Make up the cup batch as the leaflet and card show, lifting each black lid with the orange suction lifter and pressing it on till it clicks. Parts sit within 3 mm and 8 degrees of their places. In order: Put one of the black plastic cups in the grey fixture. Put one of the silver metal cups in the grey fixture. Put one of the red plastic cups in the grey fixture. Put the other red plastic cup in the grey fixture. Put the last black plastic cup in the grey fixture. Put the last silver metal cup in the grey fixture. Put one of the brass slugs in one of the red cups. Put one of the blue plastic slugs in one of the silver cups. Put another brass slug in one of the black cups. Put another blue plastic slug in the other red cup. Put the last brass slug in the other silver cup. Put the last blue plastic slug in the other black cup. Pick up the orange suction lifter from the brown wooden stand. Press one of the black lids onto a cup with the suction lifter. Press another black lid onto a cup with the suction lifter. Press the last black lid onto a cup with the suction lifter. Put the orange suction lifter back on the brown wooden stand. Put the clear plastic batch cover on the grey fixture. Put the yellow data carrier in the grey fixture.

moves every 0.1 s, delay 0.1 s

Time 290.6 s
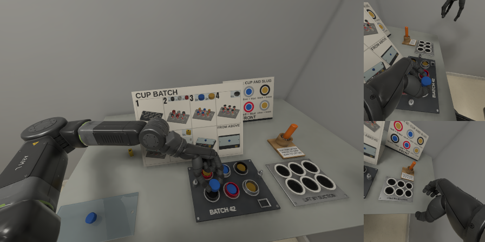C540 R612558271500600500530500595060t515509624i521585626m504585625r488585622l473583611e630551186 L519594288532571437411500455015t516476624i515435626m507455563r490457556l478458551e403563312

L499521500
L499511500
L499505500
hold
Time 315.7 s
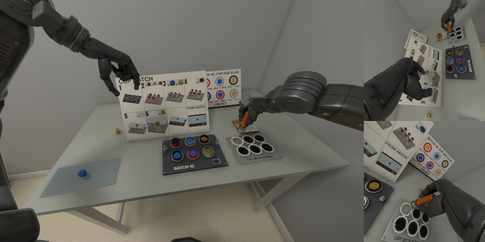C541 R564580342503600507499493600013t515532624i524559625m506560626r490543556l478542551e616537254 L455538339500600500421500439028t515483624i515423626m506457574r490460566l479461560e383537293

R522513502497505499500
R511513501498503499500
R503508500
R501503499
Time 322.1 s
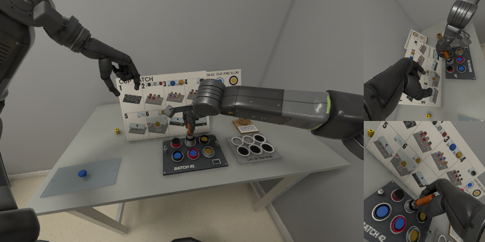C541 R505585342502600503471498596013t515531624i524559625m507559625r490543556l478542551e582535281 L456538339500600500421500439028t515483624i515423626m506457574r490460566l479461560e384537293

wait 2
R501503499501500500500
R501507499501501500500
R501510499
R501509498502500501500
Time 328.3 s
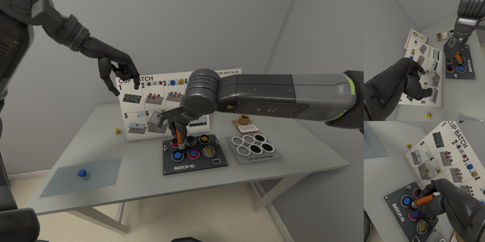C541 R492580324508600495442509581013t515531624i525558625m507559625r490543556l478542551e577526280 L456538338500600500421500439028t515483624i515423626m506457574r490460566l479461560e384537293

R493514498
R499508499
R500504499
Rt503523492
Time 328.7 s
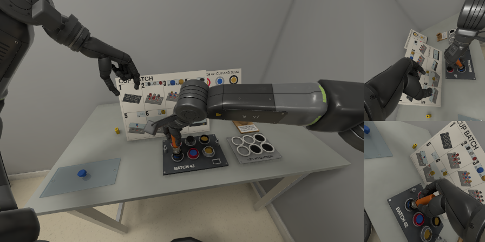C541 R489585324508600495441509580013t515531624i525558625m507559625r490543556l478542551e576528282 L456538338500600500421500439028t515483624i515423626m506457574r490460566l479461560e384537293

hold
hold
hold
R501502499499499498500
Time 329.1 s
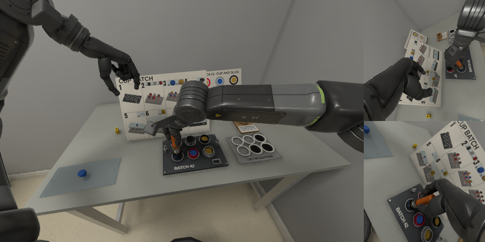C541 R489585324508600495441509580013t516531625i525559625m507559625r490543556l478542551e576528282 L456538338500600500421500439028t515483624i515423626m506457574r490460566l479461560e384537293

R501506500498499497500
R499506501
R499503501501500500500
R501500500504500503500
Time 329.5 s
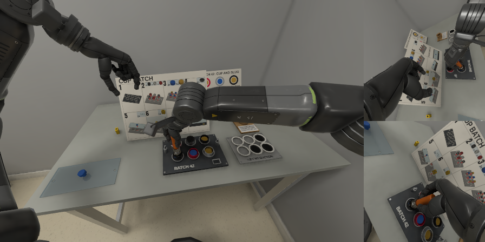C541 R489587324511599493440512579013t516531625i525559625m507559625r490543556l478542551e574529282 L456538338500600499421500439028t515483624i515423626m506457574r490460566l479461560e384537293

R503500496506500505500
R505501494507500506500e513498495
R505502493506500505500e513498495
R503504495504500503500e507502498
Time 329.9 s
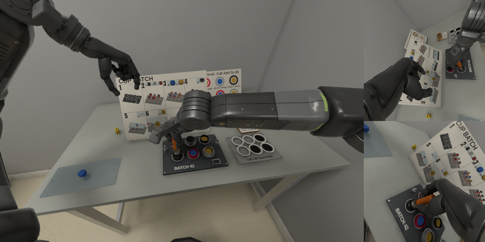C541 R490588324504600502440501580013t516531625i525559625m507559625r490543556l478542551e579529281 L456538339500600500421500439028t515483624i515423626m506457574r490460566l479461560e384537293

R501507497
R501507498
R501508498
hold
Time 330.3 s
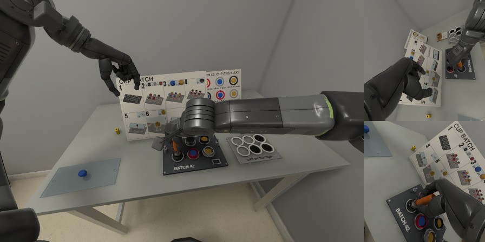C541 R490590324502600504440498580013t516531624i525558625m507559625r490543556l478542551e580530281 L456538339500600500421500439028t515483624i515423626m506457574r490460566l479461560e384537294

hold
R502501499
R502495499
R501490499
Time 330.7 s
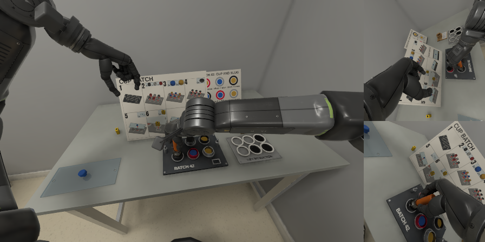C541 R490589323503600503440499580013t516531624i525558625m507559625r490543556l478542551e580530281 L456538339500600499421500439028t515483624i515423626m506457574r490460566l479461560e384537294

R501487498
R500488498
R500492498
hold
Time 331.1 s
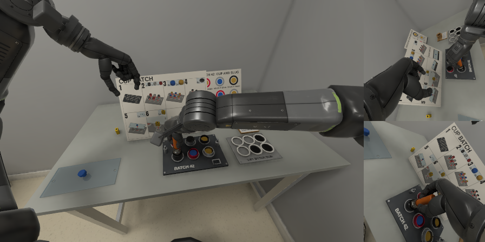C541 R490585323503600503440499580013t517531625i525559625m507559625r490543556l478542551e580528280 L456538339500600500421500439028t515483624i515423626m506457574r490460566l479461560e384537293

hold
R501503499
R502507499500501499500
R502509499
R501508498501500500500t501523492m499489495
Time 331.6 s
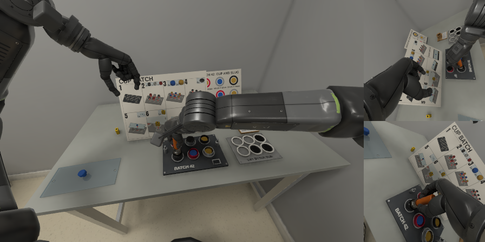C541 R491587323504600503440500580013t517531625i525559625m507559625r490543556l478542551e580529281 L456538339500600500421500439028t515483624i515423626m506457574r490460566l479461560e384537293

R504506494506500505500
R508504491512500509500
R510503488515500511500
R510504487516500512500
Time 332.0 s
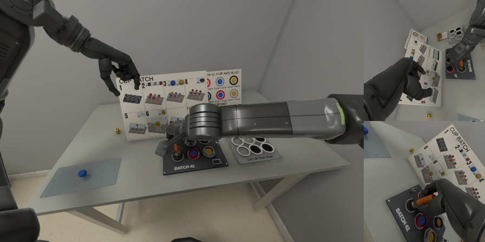C541 R492589322496599514441486579013t516531624i525559625m506559625r490543556l478542551e587533278 L456538339501600500421500439028t515483624i515423626m506457574r490460566l479461560e384537293

R510506487516500512500
R509505488514500512500
R505500492509500508500
R502494496
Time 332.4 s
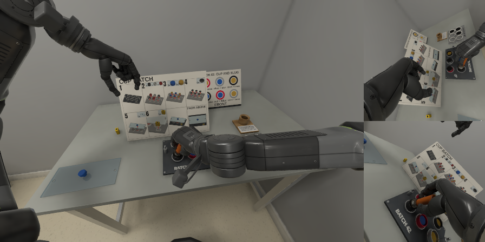C541 R494589318480592534445461574013t516531624i525559625m506560625r490543556l478542551e596544276 L456538339500600500421500439028t515483624i515423626m506457574r490460566l479461560e384537294

R501487499500501500500
R504482501499503499500
R515479503497506499500
R528479507496508499500e514476485
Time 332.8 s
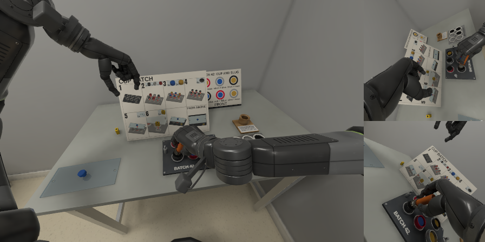C541 R496584318481592535447460575013t516531624i525559625m506560625r490543556l478542551e597539274 L455538339500600499421500439028t515483624i515423626m506457574r490460566l479461560e384537293

R541483512495511499500
R549489515494513499500
R554494516493514499500
R555497516493514498500
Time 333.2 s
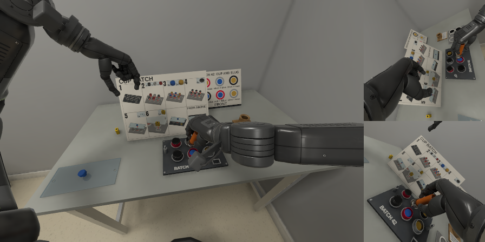C541 R512579323487594530460467585013t516531624i525559625m506560625r490543556l478542551e606533265 L456538339500600500421500439028t515483624i515423626m506457574r490460566l479461560e384537293

R554498516493514498500
R554498516493514498500
R554498516493514498500
R554499516493514498500e512497484
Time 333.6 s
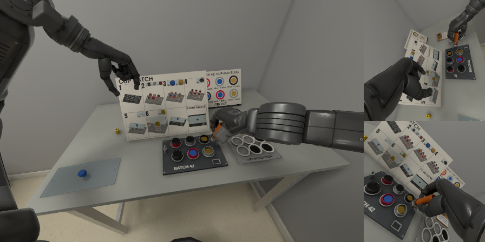C541 R534579330494597522477477594013t516531624i525559625m506560625r490543556l478542551e614532256 L455538339500600500421500439028t515483624i515423626m506457574r490460566l479461560e383537293

R554499516493514498500e510497486
R555498517494514498500t500522492i497489497e508497488
R554498516494514498500e506498491
R554499516494514498500e505500493
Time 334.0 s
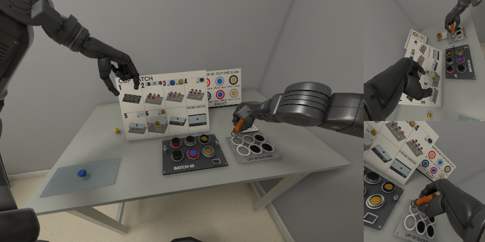C541 R557578336500599513495487599013t516531624i525559625m506560625r490543556l478542551e617531251 L455538339500600500421500439028t515483624i515423626m506457574r490460566l479461560e383537293

R553501516494514499500e503501496
R551503515494513499500
R544507513494511498500
R535511510495510498500
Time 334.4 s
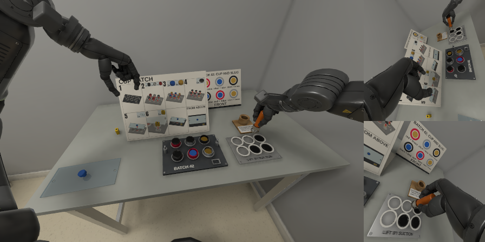C541 R578580343503600504514496599013t516531624i525559626m506560625r490543556l478542551e618532250 L455538339500600500421500439028t515483624i515423626m506457574r490460566l479461560e383538293

R522513506497507499500
R511512502499504499500
R504508500499502499500
R501503499500501500500
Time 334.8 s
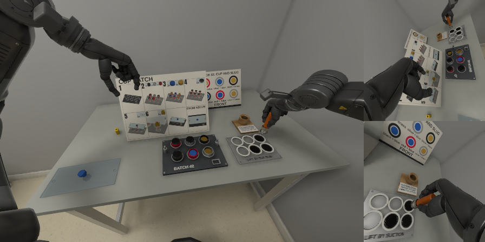C541 R586585345504600499522500597013t516531624i525559626m506560625r490543556l478542551e617534252 L455538339500600500421500439028t515483624i515423626m506457574r490460566l479461560e383537293

R500500499
hold
hold
R499505499503500501500
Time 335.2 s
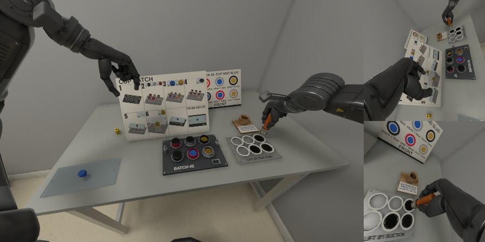C541 R586586345504600499523500597013t516531624i525559626m506560625r490543556l478542551e617534252 L455538339500600500421500439028t515483624i515423626m506457574r490460566l479461560e383538293

R498512499505500501500
R499517498504500501500
R499517499
R500516499
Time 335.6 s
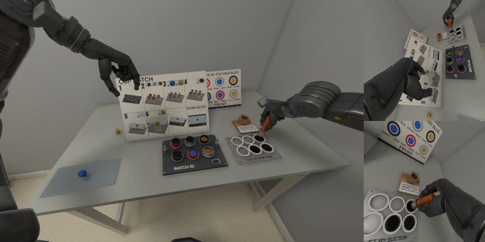C541 R585591345503600504523496597013t516531624i525559626m506560625r490543556l478542551e619538251 L455538339500600500421500439028t515483624i515423626m506457574r490460566l479461560e383538293

R500513499
R500507499
R501501499
R501494498
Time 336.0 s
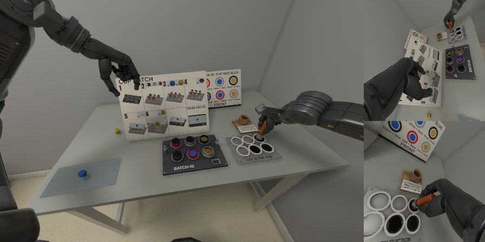C541 R585596345503600504523495597013t516531624i525559626m506560625r490543556l478542551e619539251 L455538339500600500421500439028t515483624i515423626m506457574r490460566l479461560e383538293

R500486499
R497473499499497500500
R491463499499494500500
R477461499498491500500e490480507
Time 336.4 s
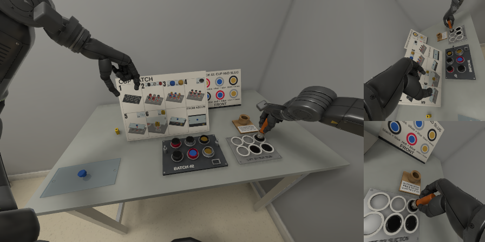C541 R584589345503600503520496598013t516531624i525559626m506560625r490543556l478542551e618536251 L455538339500600499421500439028t515483624i515423626m506457574r490460566l479461560e383537293

R461467499497490500500i497488495e485480513
R449479499497489500500e480485521
R444489499497488500500e478490523
R443496499497488500500
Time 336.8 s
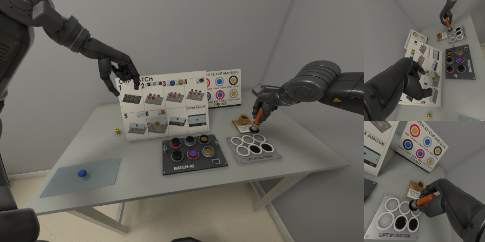C541 R568578345503600500506500600013t515531624i524558625m506560625r490543556l478542551e611529257 L455538339500600500421500439028t515483624i515423626m506457574r490460566l479461560e383537293

R442497499497488500500
R442499499496488500500
R443499499497488500500
R444501499497489500500
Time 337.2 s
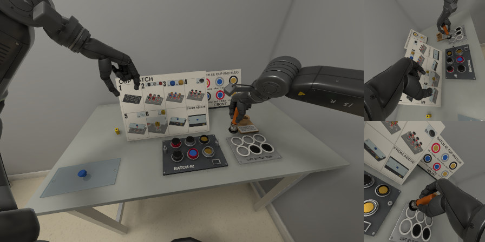C541 R545577345504600495489505599013t515531624i524559625m506560625r490543556l478542551e600528268 L455538339500600500421500439028t515483624i515423626m506457574r490460566l479461560e383537293

R446504499497489501500
R454508499498490501500
R465513499498492500500
R480515499499495500500
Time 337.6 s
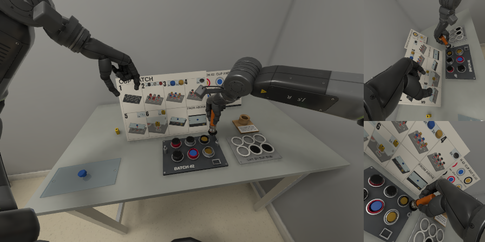C541 R525580345505600492475509596013t515531624i524558625m506560625r490543556l478542551e589529276 L455538339500600499421500439028t515483624i515423626m506457574r490460566l479461560e384537293

R492514499
R499509498500499501500
R501504498e500500500
R501501499
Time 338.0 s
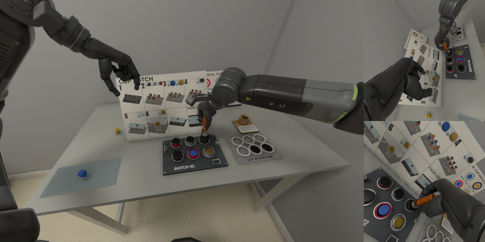C541 R521585345505599491471510595013t515531624i524558625m506560625r490543556l478542551e588531277 L456538339500600500421500439028t515483624i515423626m506457574r490460566l479461560e384537293

hold
hold
hold
R500501498500500499500
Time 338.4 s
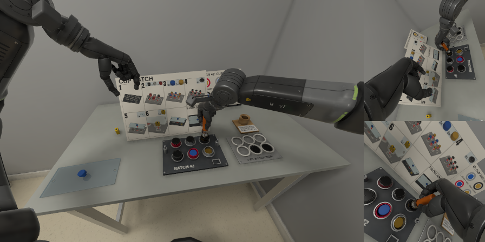C541 R521585345505599491471510595013t515531624i524558625m506560625r490543556l478542551e588531277 L455538338500600500421500439028t515483624i515423626m506457574r490460566l479461560e384537293

R500503498
R499503500
R500502501502500500500
R501501500505500501500
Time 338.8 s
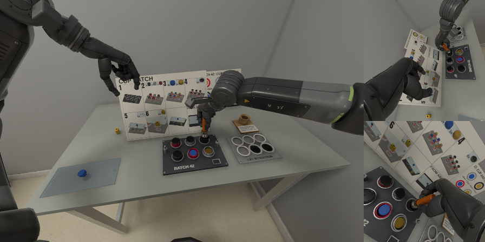C541 R520587346506599492471510595013t515531624i524558625m506560625r490543556l478542551e588531278 L455538338500600500421500439028t515483624i515423626m506457574r490460566l479461560e384537293

R502501496508500502500
R503501493508500503500
R503501492507500502500
R502504494504500502500
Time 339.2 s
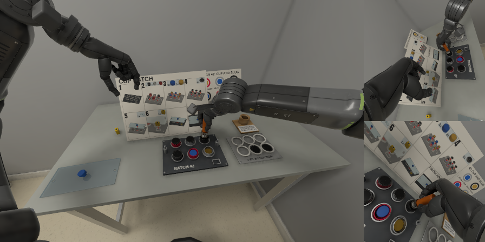C541 R521588344503600502471499596013t515531624i524558625m506560625r490543556l478542551e592532275 L455538338500600500421500439028t515483624i515423626m506457574r490460566l479461560e384537293

R500506496502500501500
R501508498
R501507499
hold
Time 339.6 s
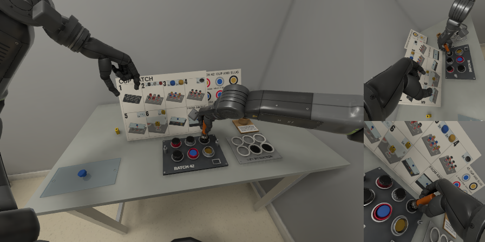C541 R521589344502600504471496596013t515531624i524558625m506559625r490543556l478542551e593533275 L455538339500600500421500439028t515483624i515423626m506457574r490460566l479461560e384537294

hold
R501501498t503523492
R501495498
R501489498
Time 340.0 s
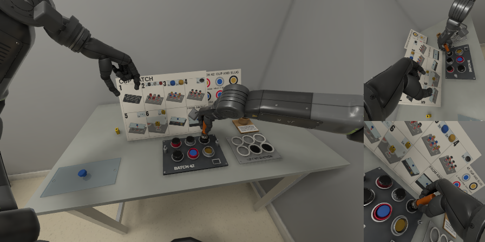C541 R521589344502600503471497596013t515531624i524558625m506559625r490543556l478542551e593532275 L455538339500600499421500439028t515483624i515423626m506457574r490460566l479461560e384537293

R501485498
R501488498
R500493499
hold
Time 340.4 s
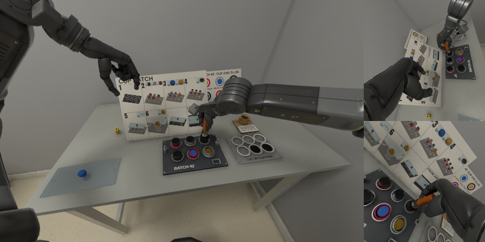C541 R521585344502600503471497596013t516531624i524558625m506559625r490543556l478542551e593530274 L455538338500600500421500439028t515483624i515423626m506457574r490460566l479461560e384537293

hold
hold
R501498498
hold
R501501499
